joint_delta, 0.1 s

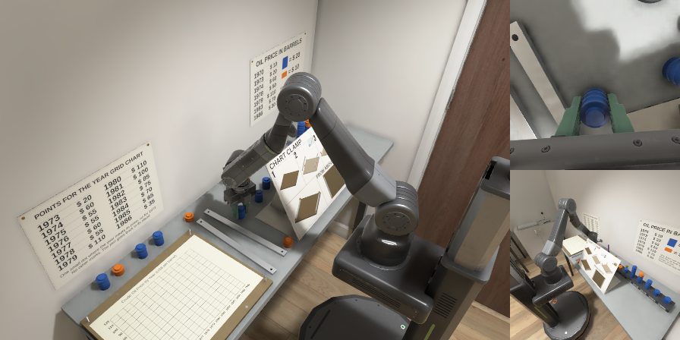R joints -20 52 88 0 40 34, 553 108 15, 0 0 -100, -25 -97 0, 33. Torso joints 455. Base. Camera -81 882 1011, 46 -63 -62, -80 -60 1

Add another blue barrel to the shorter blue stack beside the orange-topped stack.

R499457498500544501490 B500500500
